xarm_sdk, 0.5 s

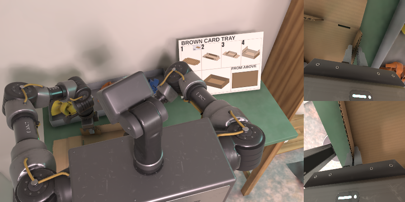R 335 47 21, 2 25 -97, 100 -8 0, 2. L 537 168 48, 0 0 -100, 100 -8 0, 15. Base. Camera -244 54 1203, 59 -14 -79, -25 -97 -2
right.set_servo_cartesian([335.2, 47.1, 20.7, -179.9, -14.7, 85.3])
right.set_gripper_position(17)
left.set_servo_cartesian([536.6, 167.6, 47.7, 180.0, -0.2, 85.6])
left.set_gripper_position(118)
base.move(0.0, 0.0, 0.0)

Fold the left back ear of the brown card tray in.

right.set_servo_cartesian([335.2, 47.9, 18.6, -179.9, -15.1, 85.6])
right.set_gripper_position(0)
left.set_servo_cartesian([537.2, 168.9, 47.6, 180.2, 0.2, 85.3])
left.set_gripper_position(184)
